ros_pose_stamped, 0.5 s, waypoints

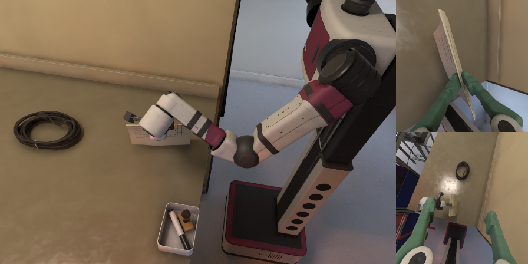R 513 59 638, 50 10 -86, 4 -99 -9, 100. L 527 155 147, 15 -64 -76, 17 -74 65, 2. Camera 347 746 812, 6 -66 -75, -99 -16 6
right_pose: {position: {x: 0.5126, y: 0.0591, z: 0.6383}, orientation: {x: -0.964, y: -0.008, z: -0.261, w: 0.050}}
right_gripper: {position: 0.1000}
left_pose: {position: {x: 0.5271, y: 0.1554, z: 0.1470}, orientation: {x: 0.931, y: 0.106, z: 0.040, w: 0.346}}
left_gripper: {position: 0.0017}

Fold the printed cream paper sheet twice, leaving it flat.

right_pose: {position: {x: 0.5130, y: 0.0589, z: 0.6380}, orientation: {x: -0.964, y: -0.008, z: -0.260, w: 0.050}}
left_pose: {position: {x: 0.5288, y: 0.1513, z: 0.1507}, orientation: {x: 0.914, y: 0.107, z: 0.045, w: 0.388}}
left_gripper: {position: 0.0047}
